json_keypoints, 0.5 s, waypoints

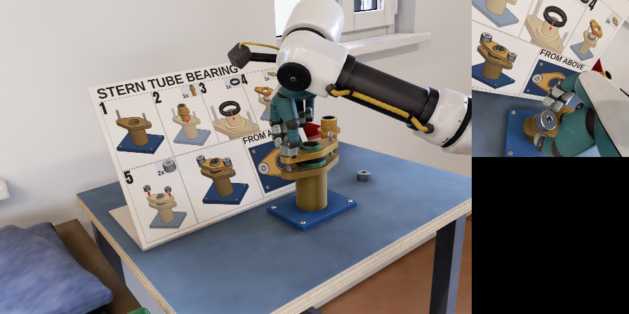R 412 -337 144, 0 1 -100, 35 -93 -1, 40, tips 15 20 124, 24 75 125, 6 75 125, -10 40 66, -22 39 60. Base. Camera 340 350 383, 22 -91 -34, -98 -20 -9
{"arm": {"points": [411.6, -338.6, 264.3, 401.1, -309.1, 144.6, 422.4, -365.4, 144.0], "thumb": [14.9, 19.5, 123.9], "index": [24.0, 74.8, 125.4], "middle": [6.5, 74.6, 125.0], "ring": [-9.7, 40.2, 65.8], "little": [-21.6, 39.4, 59.6]}, "base": [0.0, 0.0, 0.000]}

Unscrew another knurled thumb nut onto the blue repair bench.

{"arm": {"points": [412.5, -338.9, 264.6, 412.1, -308.3, 144.8, 412.8, -368.4, 144.5], "thumb": [14.8, 19.6, 123.9], "index": [24.0, 75.3, 125.5], "middle": [6.4, 74.8, 125.0], "ring": [-9.8, 40.1, 65.8], "little": [-21.4, 39.5, 59.6]}}
